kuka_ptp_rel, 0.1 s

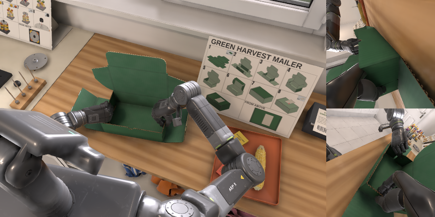R joints 52 32 -51 94 75 -81 -43, 454 -100 821, 2 -13 -99, 0 99 -13, 0, tips 15 39 124, 21 51 126, 3 51 124, -12 42 119, -22 44 106. L joints 20 48 -43 113 31 -21 -58, 493 148 816, 90 0 -44, 0 100 -1, 0, tips 16 -42 124, 17 -53 125, 6 -45 62, -10 -43 56, -22 -42 51. Torso joints 269. Base. Camera -73 -234 1728, 54 14 -83, 21 -98 -3

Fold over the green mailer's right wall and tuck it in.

R: SET_thumb({thumb_x -2.4, thumb_y -14.0, thumb_z 9.5})
R: SET_index({index_x 0.9, index_y 8.9, index_z 5.0})
R: SET_middle({middle_x -0.1, middle_y 3.0, middle_z 1.6})
R: SET_little({little_x 2.5, little_y -2.3, little_z -1.1})
